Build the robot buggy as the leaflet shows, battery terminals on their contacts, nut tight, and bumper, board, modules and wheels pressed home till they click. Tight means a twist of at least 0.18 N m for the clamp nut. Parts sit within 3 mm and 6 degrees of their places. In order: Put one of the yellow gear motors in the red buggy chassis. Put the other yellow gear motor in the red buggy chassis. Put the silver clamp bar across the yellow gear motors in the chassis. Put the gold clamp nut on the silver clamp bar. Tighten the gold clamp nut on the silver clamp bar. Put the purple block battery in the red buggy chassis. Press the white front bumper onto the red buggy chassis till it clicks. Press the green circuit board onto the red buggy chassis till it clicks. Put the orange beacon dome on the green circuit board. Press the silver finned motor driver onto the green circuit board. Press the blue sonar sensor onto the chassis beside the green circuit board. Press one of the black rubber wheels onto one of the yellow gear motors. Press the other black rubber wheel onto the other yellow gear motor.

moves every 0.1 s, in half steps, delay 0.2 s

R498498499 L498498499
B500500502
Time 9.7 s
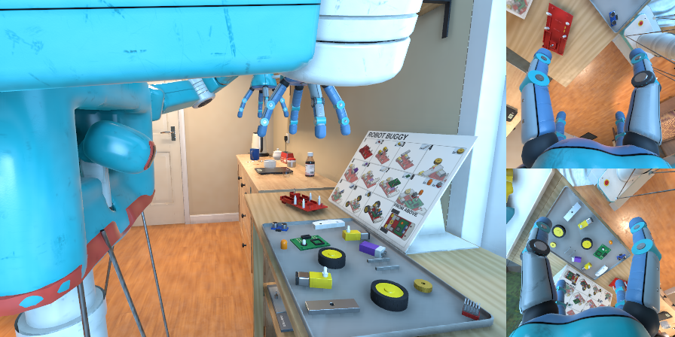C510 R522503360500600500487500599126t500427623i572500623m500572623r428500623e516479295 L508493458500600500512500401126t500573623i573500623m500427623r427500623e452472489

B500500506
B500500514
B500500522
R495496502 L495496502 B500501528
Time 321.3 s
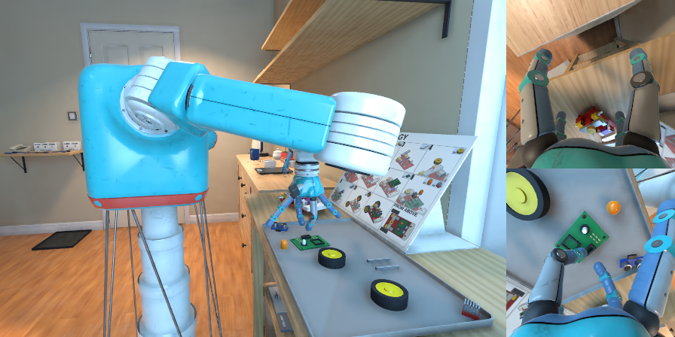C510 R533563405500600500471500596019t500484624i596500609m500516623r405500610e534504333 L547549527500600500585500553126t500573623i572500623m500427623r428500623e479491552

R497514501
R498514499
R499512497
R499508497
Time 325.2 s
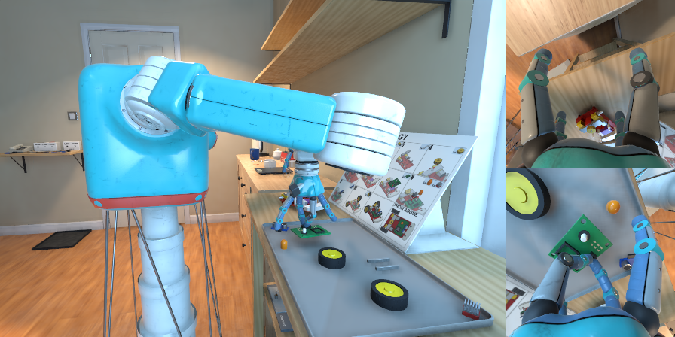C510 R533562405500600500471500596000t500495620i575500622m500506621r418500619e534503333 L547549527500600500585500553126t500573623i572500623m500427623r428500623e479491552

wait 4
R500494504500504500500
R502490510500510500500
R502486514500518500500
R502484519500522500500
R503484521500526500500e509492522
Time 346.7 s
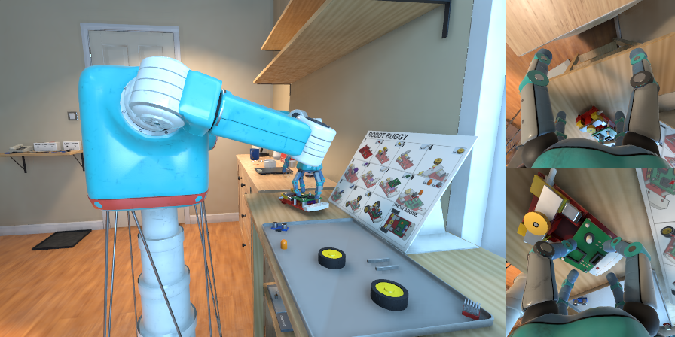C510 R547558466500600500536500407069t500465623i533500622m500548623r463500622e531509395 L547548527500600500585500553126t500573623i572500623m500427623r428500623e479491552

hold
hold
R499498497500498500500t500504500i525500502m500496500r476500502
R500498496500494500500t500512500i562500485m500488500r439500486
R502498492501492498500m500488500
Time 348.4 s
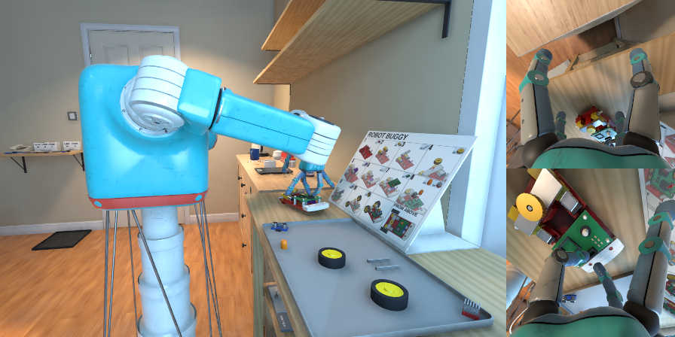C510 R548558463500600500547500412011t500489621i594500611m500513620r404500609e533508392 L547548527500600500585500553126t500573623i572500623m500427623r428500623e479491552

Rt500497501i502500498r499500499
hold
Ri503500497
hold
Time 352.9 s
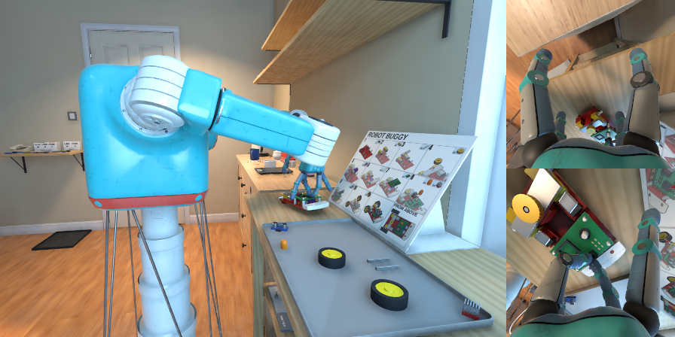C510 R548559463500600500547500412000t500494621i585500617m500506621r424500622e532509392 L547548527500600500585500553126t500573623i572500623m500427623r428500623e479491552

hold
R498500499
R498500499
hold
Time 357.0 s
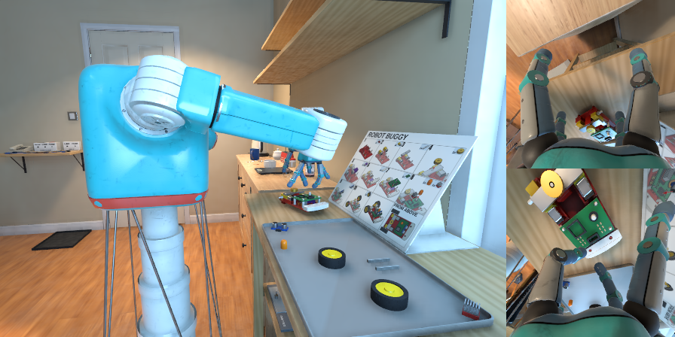C510 R546550460500600500561500421027t500479625i593500611m500520624r407500611e535505389 L547548527500600500585500553126t500573623i572500623m500427623r428500623e479491552

Rt500458495i482500510m500543496r516500509
Rr510500504
Rt500488496r503500500
Rr499500498
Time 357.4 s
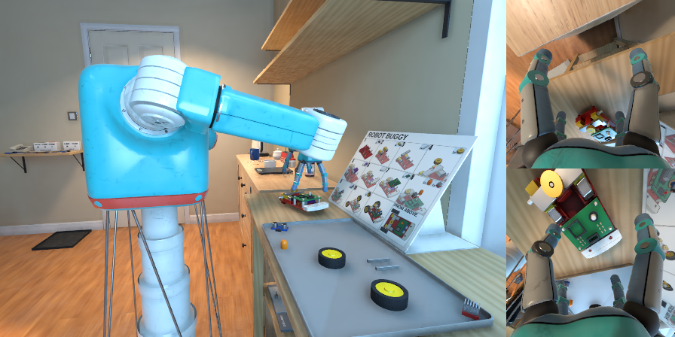C510 R546550460500600500561500421124t500431624i575500622m500568625r429500625e535506389 L547548527500600500585500553126t500573623i572500623m500427623r428500623e479491552

Rr497500497
R496498494500496500500t500511500i491500500m500493499r504500497
R494498486500490500500t500513500i488500500m500489500r509500497
R492496476500484500500t500512500i489500500m500489500
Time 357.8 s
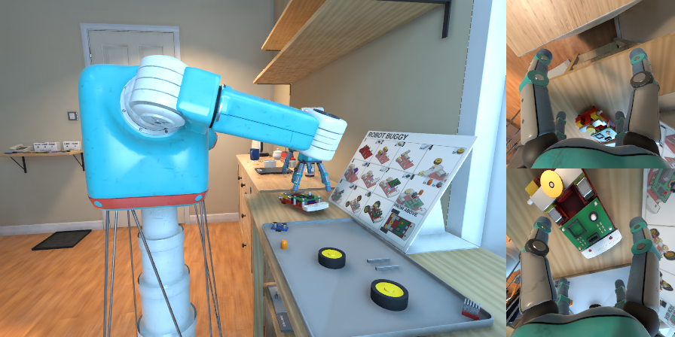C510 R546550460500600500562500422126t500428623i571500624m500571624r432500625e535506388 L547548527500600500585500553126t500573623i572500623m500427623r428500623e479491552

R487498467500478500500t500508499i490500499m500489499r508500498
R484498461500474500500t500507500i489500500m500489500r510500500
R482498455500470500500i489500500m500489500r512500500
R479498452500468500500t500505500i488500500m500488500r512500500
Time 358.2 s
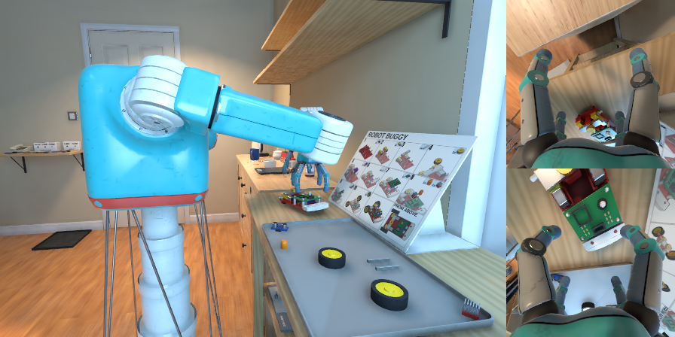C510 R544550453500600501574500433100t500443623i557500623m500556623r443500623e537507381 L547548527500600500585500553126t500573623i572500623m500427623r428500623e479491552

R479498452500466500500t500506500i489500500m500489500r512500500e510498452
R479498452500466500500t500507500i489500500m500489500r512500500
R479498452498468499500t500508500i488500500m500488500r512500500
R477500451497468501500t500508500i488500500m500488500r512500500
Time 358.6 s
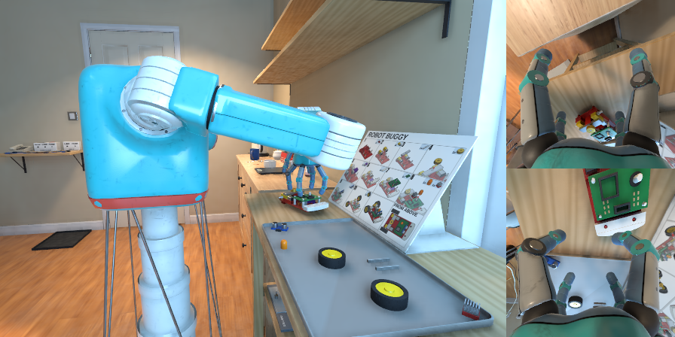C510 R539550443501600501589500454081t500450623i544500623m500544623r457500623e539507371 L547548527500600500585500553126t500573623i572500623m500427623r428500623e479491552

R477498451499468502500t500508500i488500500m500488500r512500500
R479498452500466500500t500512500i487500500m500487500r512500500
R479498452500466500500t500512500i487500500m500488500r512500500
R479498452499468502500t500512500i494500500m500494500r506500500
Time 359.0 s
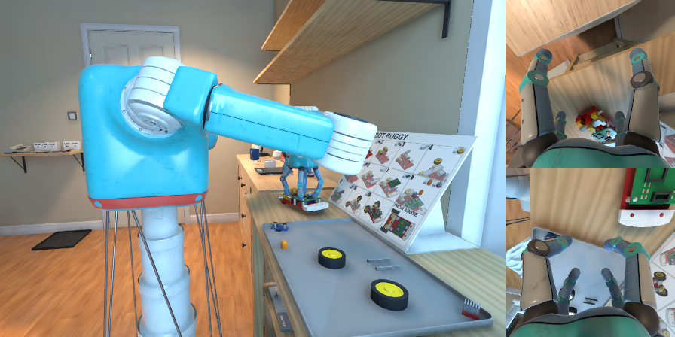C510 R535550432501600501597500478057t500460623i531500624m500530624r470500623e539508360 L547548527500600500585500553126t500573623i572500623m500427623r428500623e479491552

R482498451500468500500t500512500i494500500m500494500r505500500
R482502451500468500500t500505500i497500499m500497499r503500499
R480506455500466500500t500507498i486500495m500486495r514500495
R479508456500466500500t500503500i499500500m500499500r501500500
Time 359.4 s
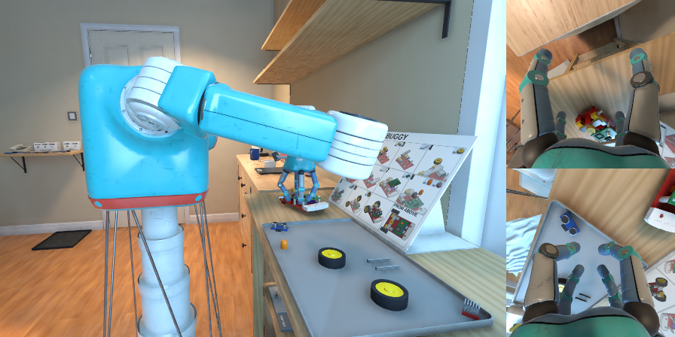C510 R530551421500600501600500503035t500474623i523500624m500522624r477500623e538508350 L547548527500600500585500553126t500573623i572500623m500427623r428500623e479491552

R479508456500468500500t500506498i493500497m500493497r506500497
R480508455499468502500t500512495i487500493m500487493r513500493
R480508455497466501500t500501500i501500500m500501500r499500500
R478508454498466499500t500498502i507500503m500507503r493500503
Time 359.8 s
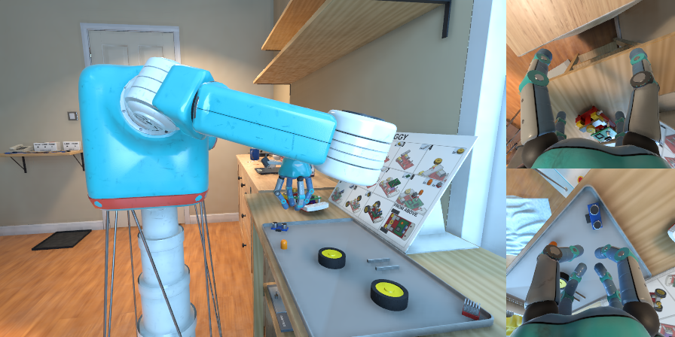C510 R526553412500600501596500528020t500480621i514500620m500514620r486500620e535508340 L547548527500600500585500553126t500573623i572500623m500427623r428500623e479491552

R479508456500468500500
R479506456500468500500
R480506455500468500500
R484512461500470500500
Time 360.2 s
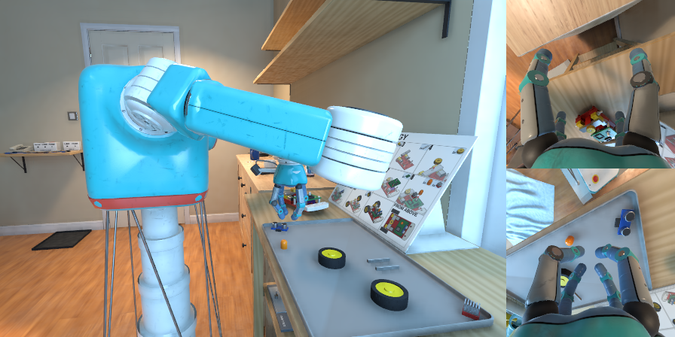C510 R521556402500600500586500551028t500479623i520500623m500520623r480500623e532507330 L547549527500600500585500553126t500573623i572500623m500427623r428500623e479491552

R487522471500476500500
R491526482500482500500
R492522489500488500500
R494514495500494500500
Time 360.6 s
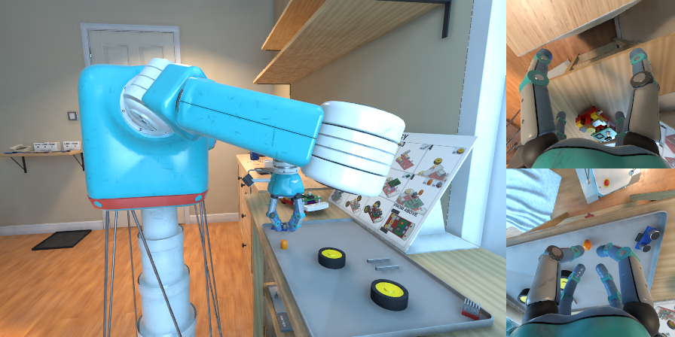C510 R518561395500600500574500567029t500478623i521500623m500521623r479500623e528507323 L547549527500600500585500553126t500573623i572500623m500427623r428500623e479491552

hold
hold
hold
hold
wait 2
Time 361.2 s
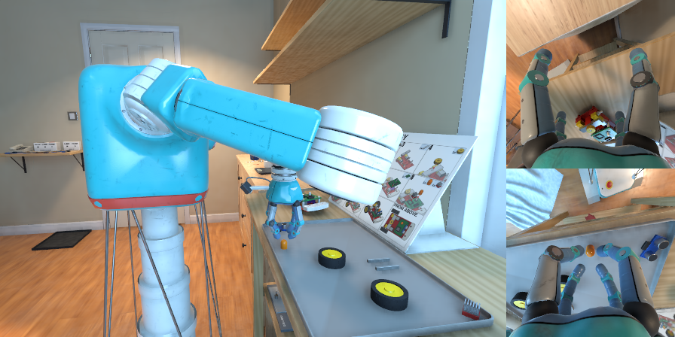C510 R518563395500600500573500569029t500478623i521500623m500521623r479500623e527508323 L547549527500600500585500553126t500573623i572500623m500427623r428500623e479491552

hold
hold
hold
R500496500
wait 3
R498500499
R498504499
R501508498
R501512498
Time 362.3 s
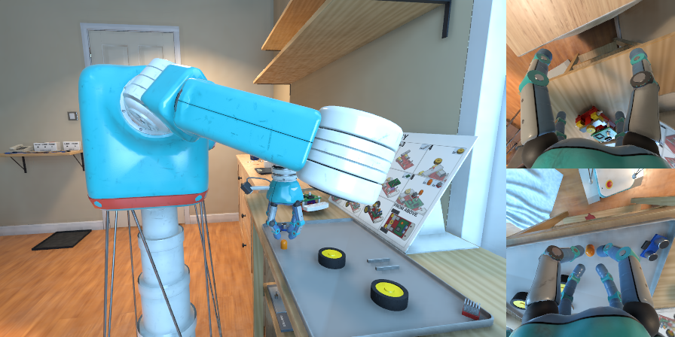C510 R518563395500600500573500569029t500478623i521500623m500521623r479500623e527509323 L547549527500600500585500553126t500573623i572500623m500427623r428500623e479491552

R500514500
R500516500
R500514500
R500510500
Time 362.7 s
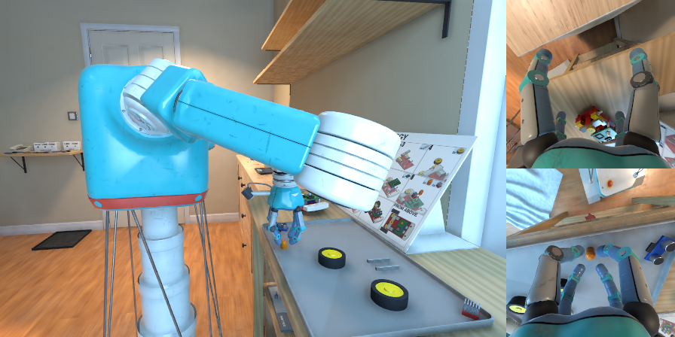C510 R519567395500600500573500569029t500478623i521500623m500521623r479500623e526511323 L547549527500600500585500553126t500573623i572500623m500427623r428500623e479491552

R500506500
R498504499
hold
hold
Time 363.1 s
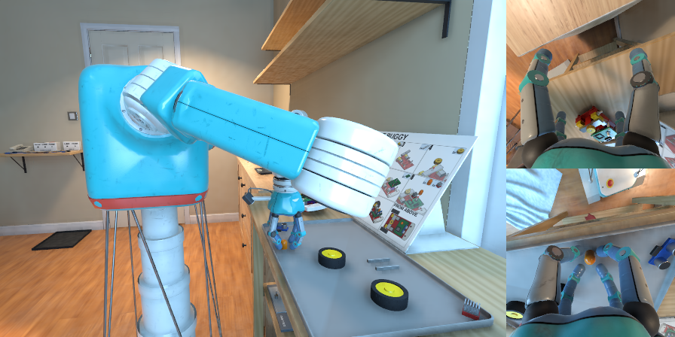C510 R519570395500600500573500569029t500478623i521500623m500521623r479500623e526512323 L547549527500600500585500553126t500573623i572500623m500427623r428500623e479491552

hold
Rt500505500i495500500m500495500r504500500
hold
Rt500505500i495500500m500495500r504500500
Rt500505500i495500500m500495500r505500500
Rt500505500i495500500m500495500
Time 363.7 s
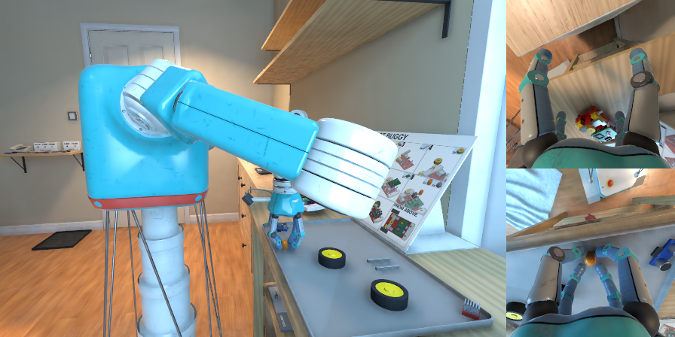C510 R519570395500600500573500569022t500482623i517500623m500517623r482500623e526512323 L547549527500600500585500553126t500573623i572500623m500427623r428500623e479491552

Rt500505500i495500500m500495500r505500500
Rt500505500i494500500m500495500r505500500
Rt500501500i496500500m500499500r505500500
Rt500502499i497500499m500497499r502500499
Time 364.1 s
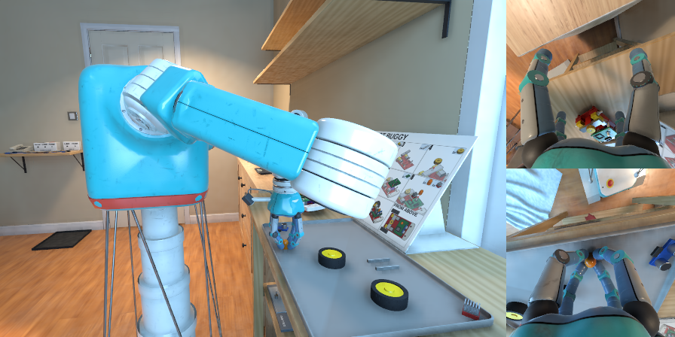C510 R519570395500600500573500569013t500487624i513500624m500513624r486500623e526512323 L547549527500600500585500553126t500573623i572500623m500427623r428500623e479491552

Rt500506497i491500495m500490495r508500496
Rt500511494i485500491m500484491r513500492
Rt500513493i482500489m500482489r516500490
Ri483500490
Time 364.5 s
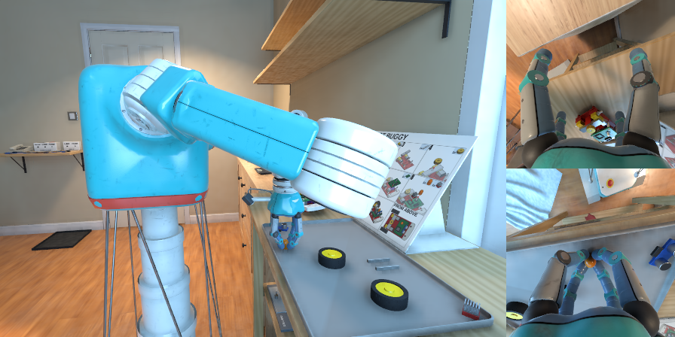C510 R519570395500600500573500569011t500488624i511500624m500512623r487500623e526512323 L547549527500600500585500553126t500573623i572500623m500427623r428500623e479491552

hold
Rm500484491r515500492
hold
hold
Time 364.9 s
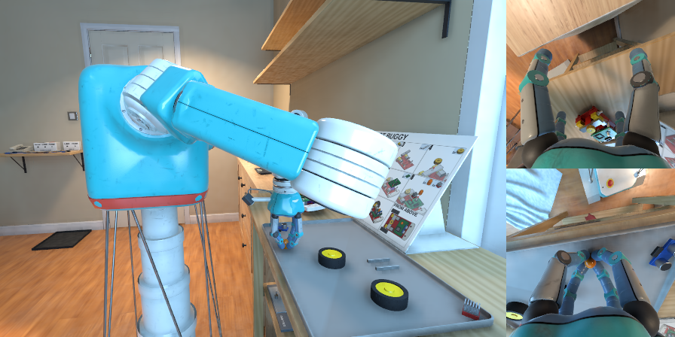C510 R519570395500600500573500569009t500489623i511500623m500511623r488500622e526512323 L547549527500600500585500553126t500573623i572500623m500427623r428500623e479491552

R498484499
R497472501
R500460509
R504452520
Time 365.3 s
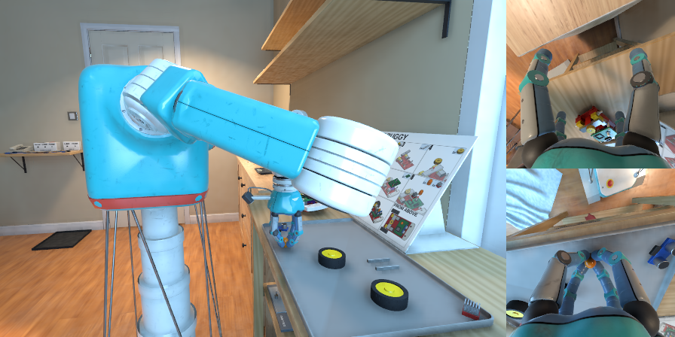C510 R519567395500600500573500569009t500489623i511500623m500511623r488500622e526511323 L547549527500600500585500553126t500573623i572500623m500427623r428500623e479491552

R508446533
R513448542
R516458550
R517468555
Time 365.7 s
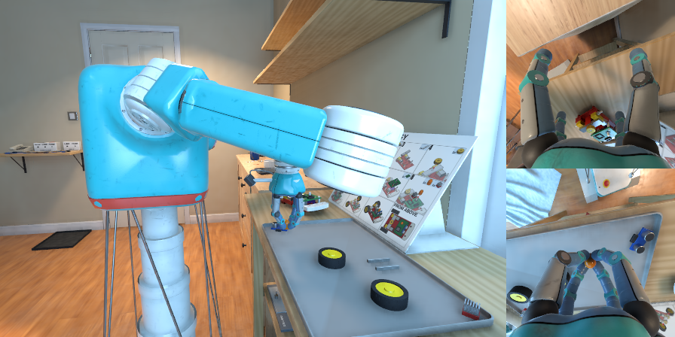C510 R521557401500600500573500569009t500489623i511500623m500511623r488500622e532507330 L547549527500600500585500553126t500573623i572500623m500427623r428500623e479491552

R520482559
R522490564
R524494565
R524494565
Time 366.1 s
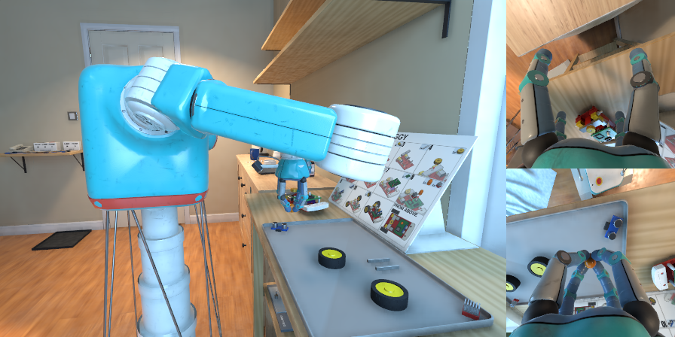C510 R526553414500600500573500569009t500489623i511500623m500511623r488500622e537506343 L547549527500600500585500553126t500573623i572500623m500427623r428500623e479491552

R524492565
R523492567
R521494566
R520496563
